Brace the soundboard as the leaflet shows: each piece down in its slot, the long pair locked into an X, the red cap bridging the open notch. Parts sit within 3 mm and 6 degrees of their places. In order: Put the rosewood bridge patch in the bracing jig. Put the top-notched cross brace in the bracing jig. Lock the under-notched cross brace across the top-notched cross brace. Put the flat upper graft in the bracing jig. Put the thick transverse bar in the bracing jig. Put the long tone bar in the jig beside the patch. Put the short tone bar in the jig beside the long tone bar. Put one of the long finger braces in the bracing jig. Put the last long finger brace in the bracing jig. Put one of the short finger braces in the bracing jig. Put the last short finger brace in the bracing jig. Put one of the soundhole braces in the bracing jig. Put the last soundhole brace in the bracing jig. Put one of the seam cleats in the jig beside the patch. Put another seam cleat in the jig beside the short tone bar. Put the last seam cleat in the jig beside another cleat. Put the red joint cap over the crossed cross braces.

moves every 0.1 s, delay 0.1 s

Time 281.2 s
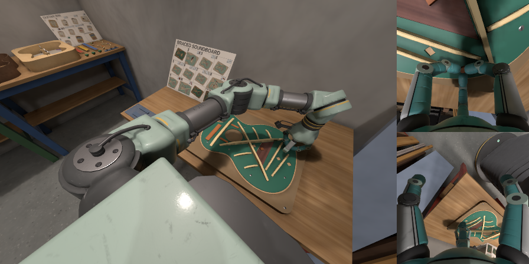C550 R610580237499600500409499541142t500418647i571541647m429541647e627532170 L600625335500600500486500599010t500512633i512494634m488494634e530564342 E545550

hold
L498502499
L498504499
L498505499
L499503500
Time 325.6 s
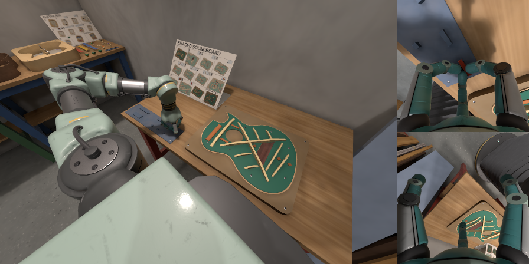C550 R610580237500600500409499541142t500418647i571541647m429541647e628532170 L472630366500600500560500580007t500514633i510494632m493495633e406556344 E545550

L500482499t500496498
L500483499
L500486499m502503498
L500491499
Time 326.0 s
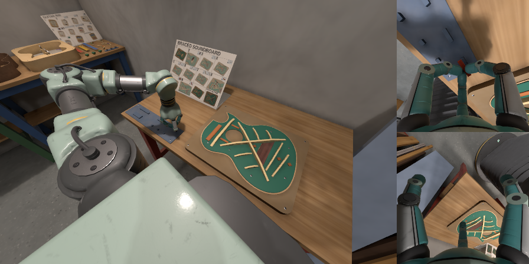C550 R610580237500600500409499541142t500418647i571541647m429541647e628532170 L472625366500600500560500580006t500513634i508494632m493494632e406555344 E545550

hold
L500497499
hold
hold
hold
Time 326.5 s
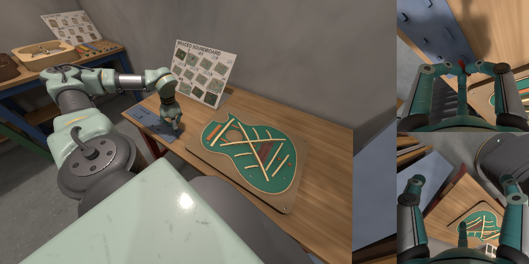C550 R610580237500600500409499541142t500418647i571541647m429541647e628532170 L472623366500600500560500580006t500513634i508494632m493494632e405555344 E545550

L505483498500501500500
L514470496501503500500
L534468490502509499500
L554477483503514498500
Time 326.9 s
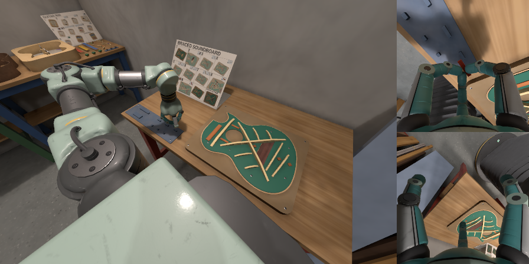C550 R610580237500600500409500541142t500418647i571541647m429541647e628532170 L475618365500600500562500579006t500513634i508494632m493494632e406555344 E545550

Re500499501 L570490479503518498500e556491539
L577498478503520497500
L580501478503520497500
L580501478503520496500
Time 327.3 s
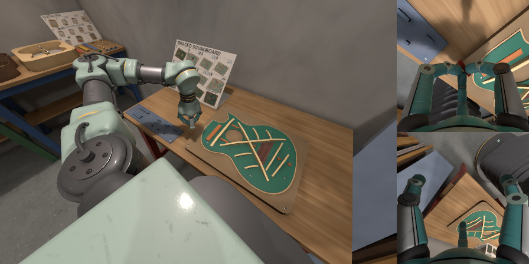C550 R610580237500600500409499541142t500418647i571541647m429541647e628532170 L498614359503600503576496564006t500513634i508494632m493494632e422552356 E545550

L580500478503520496500
L579499478503521496500
L579498478502521496500
L578498478502521495500
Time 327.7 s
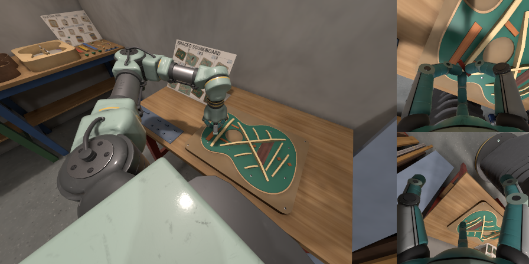C550 R610580237500600500409499541142t500418647i571541647m429541647e628532170 L524615352507600506589491545006t500513634i507494632m493494632e448551366 E545550

L579498478502520495500
L576501479502519495500
L562512483501515496500
L543523487501510497500
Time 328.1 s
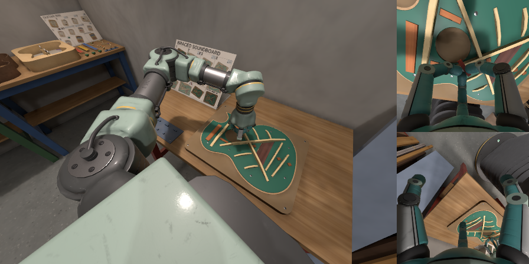C550 R610580237500600500409499541142t500418647i571541647m429541647e627532169 L551615346513599505596486523006t500513634i507494632m493494632e474551367 E545550

L522524493
L509518497
L501511499500501499500
L499506499
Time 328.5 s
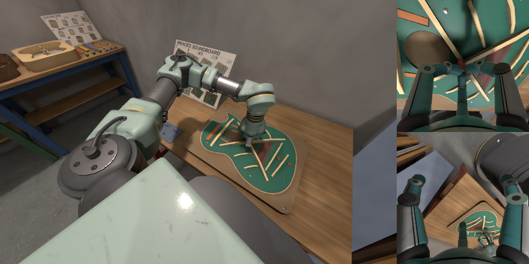C550 R610580237499600500409499541142t500418647i571541647m429541647e627532169 L559622343515599505597484517006t500513634i507494632m493494632e484556366 E545550

L499503499
L499501500
hold
hold
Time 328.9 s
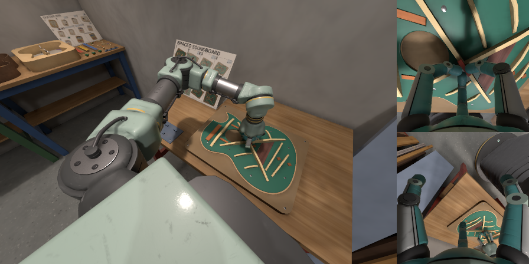C550 R610580237500600501409499541142t500418647i571541647m429541647e627532169 L559624343516599505597484516006t500513634i507494632m493494632e485557366 E545550

hold
hold
hold
L498499500
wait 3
L498499500502500499500
L498500499503499498500
L499501499
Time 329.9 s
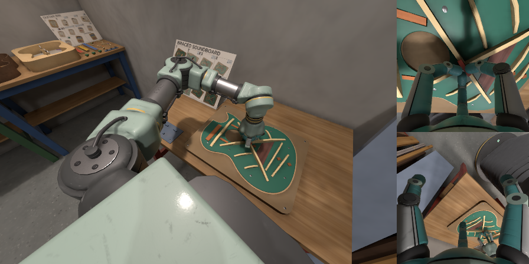C550 R610580237499600500409499541142t500418647i571541647m429541647e627532169 L559624343516599505597484516006t500513634i507494632m493494632e484557366 E545550

L499501499
L499501500
L499501499
hold
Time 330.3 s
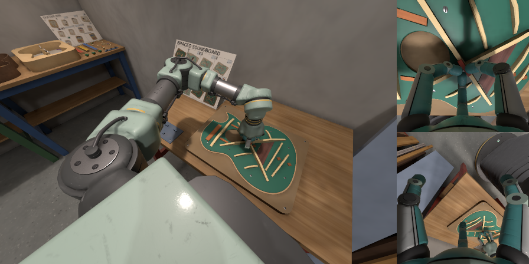C550 R610580237500600500409499541142t500418647i571541647m429541647e627532169 L559625343517598507597482516006t500513634i507494632m493494632e484558366 E545550

hold
hold
L500499499500501500500
hold
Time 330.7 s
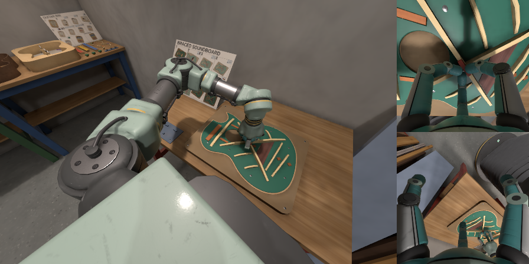C550 R610580237499600500409499541142t500418647i571541647m429541647e627532169 L559625343517598507597482516006t500513634i507494632m493494632e484558366 E545550

L500499500
hold
hold
hold
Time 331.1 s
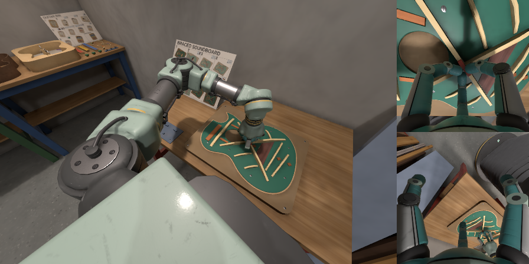C550 R610580237499600500409499541142t500418647i571541647m429541647e627532169 L559625343517598507597482516006t500513634i507494632m493494632e484558366 E545550

hold
Li500502499m501502499
Lt500500498i503500500m497500500
Lt500504499i508497500m492497500
Lt500506500i509496501m491496501
Lt500505500m492497501
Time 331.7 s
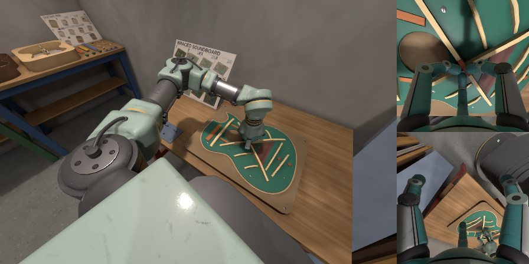C550 R610580237499600500409499541142t500418647i571541647m429541647e627532169 L559625343517598507597482516013t500516632i512493632m489493632e484558366 E545550

Lm496498501
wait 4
L499498500
L499496500
L499493500
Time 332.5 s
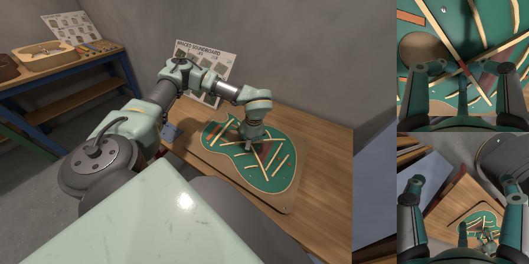C550 R610580237499600500409499541142t500418647i571541647m429541647e627532169 L559625343517598507597482516023t500519632i517490633m483490633e484558366 E545550

L498489500
L498484500499500503500
L499479501497500507500
L501476500495500511500
